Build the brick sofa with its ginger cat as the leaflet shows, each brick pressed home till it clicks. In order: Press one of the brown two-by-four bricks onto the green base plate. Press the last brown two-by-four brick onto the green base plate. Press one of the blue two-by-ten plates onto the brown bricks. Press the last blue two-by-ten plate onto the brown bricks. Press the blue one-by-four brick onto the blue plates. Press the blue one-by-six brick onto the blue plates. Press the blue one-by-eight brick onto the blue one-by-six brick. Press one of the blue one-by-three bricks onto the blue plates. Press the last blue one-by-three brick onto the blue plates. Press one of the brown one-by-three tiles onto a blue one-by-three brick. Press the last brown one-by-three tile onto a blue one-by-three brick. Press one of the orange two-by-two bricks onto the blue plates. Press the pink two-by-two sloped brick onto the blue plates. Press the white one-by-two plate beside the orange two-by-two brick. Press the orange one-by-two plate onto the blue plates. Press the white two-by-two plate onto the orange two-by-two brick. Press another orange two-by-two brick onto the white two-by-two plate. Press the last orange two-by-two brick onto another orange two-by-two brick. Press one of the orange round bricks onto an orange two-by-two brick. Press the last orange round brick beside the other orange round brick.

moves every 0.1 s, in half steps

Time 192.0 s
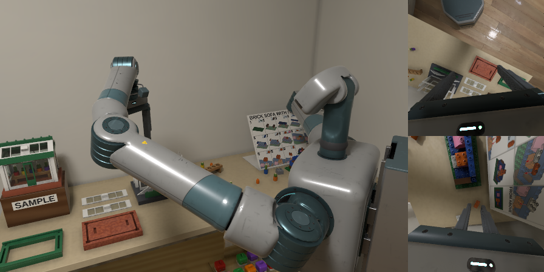C521 R660675645500600499488501599029e603593586 L435604496500600500444500417128e444567416

R516520511502542499500
R512524508500534500500
R511528505500524500500
R506526502502514501500
R502520501
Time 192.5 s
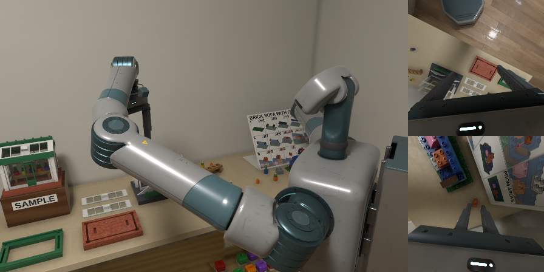C521 R663681648500600499515501599029e606599586 L435604496500600500444500417128e445567416

R501510498
R501504498500500500500
R501500496
R501498496
hold
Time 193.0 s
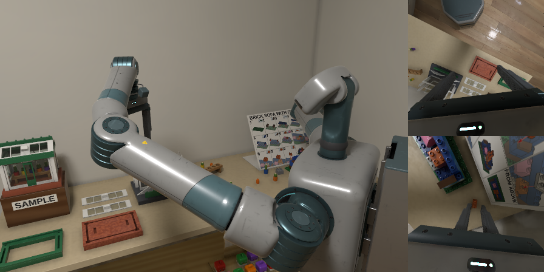C521 R663683648500600500517500599029e607600586 L435604496500600500444500417128e444567416

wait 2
R498500493500498500500
R497506489
R496514491500498500500
R498522493
R499524496
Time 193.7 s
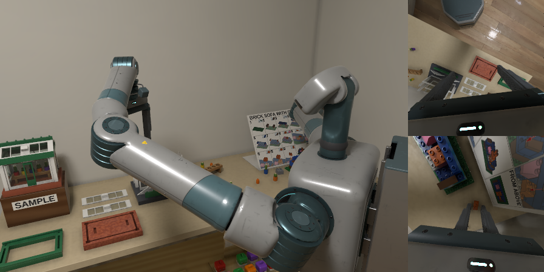C521 R663686647500600500516500599029e605601586 L435604496500600500444500417128e445567416

R499522496
R501516498
R501510498e504506499
Re506500500
hold
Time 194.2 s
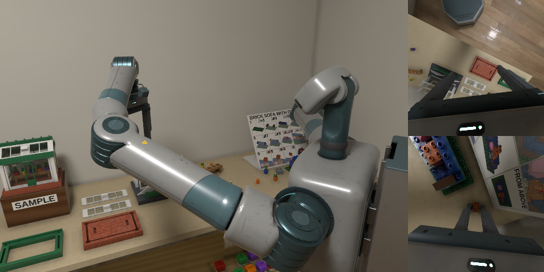C521 R663690647500600500516500599029e606603587 L435604496500600500444500417128e444567416

hold
R499498498500500500471
hold
hold
hold
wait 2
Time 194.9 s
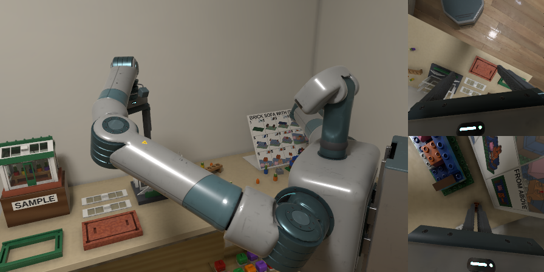C521 R663690647500600500516500599008e606602587 L435604496500600500444500417128e444567416

R501476496
R499452496502496501500
R485424487502486501500
R471408477500474500500
R457402467498464499500e439432489
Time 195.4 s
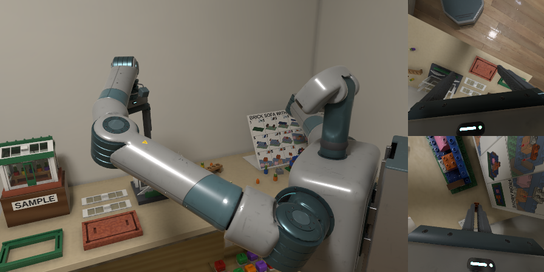C521 R659677644500600501505499600008e601595586 L435604496500600500444500417128e444567416

R453410460498458499500
R450428448498456499500
R447448439498456499500
R437470436498458499500
R430490440498462499500e416466474
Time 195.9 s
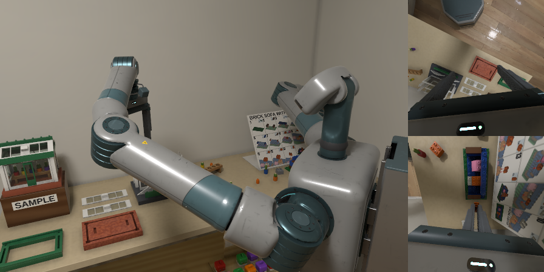C521 R647664633500600501472499596008e584581581 L435604496500600500444500417128e445567416

R438510453498470499500e431482478
R453524468498480501500
R476526483498490501500
R490520493
R499510498500498500500
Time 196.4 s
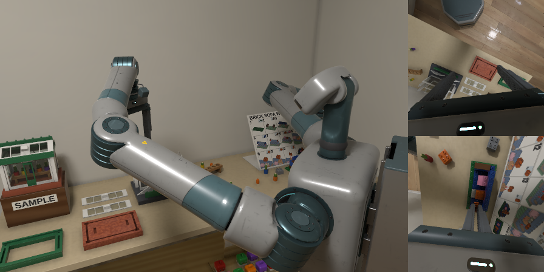C521 R639669628500600499461500592008e574579579 L435604496500600500444500417128e445567416

hold
hold
hold
R501498498
hold
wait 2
